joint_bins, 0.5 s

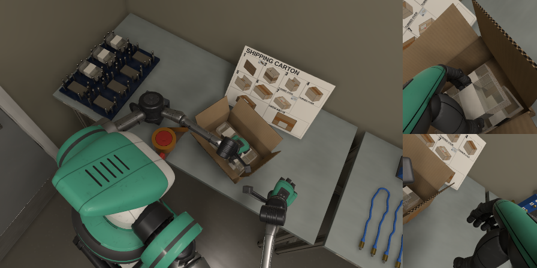R joints 85 102 -59 134 -98 61 -148, 431 -333 1059, 14 2 -99, 99 8 14, 62, tips 15 8 125, 21 86 125, 4 86 126, -13 86 122, -27 88 109. L joints 86 4 -79 90 47 -92 75, 487 -130 936, -9 1 -100, -99 10 9, 50, tips 15 -17 124, 24 -82 125, 6 -82 125, -10 -43 55, -22 -42 51. Torso joints 228. Base. Camera -2 -267 2122, 35 24 -91, 69 -72 8

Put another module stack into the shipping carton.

128 128 128 128 128 128 128 166 128 128 128 128 128 128 128 128 128 128 128 128 128 128 128 117 128 120 125 117 138 131 94 128 128 128 128 128 128 128 128 128 128 128 128 128 128 128 128 128 128 128
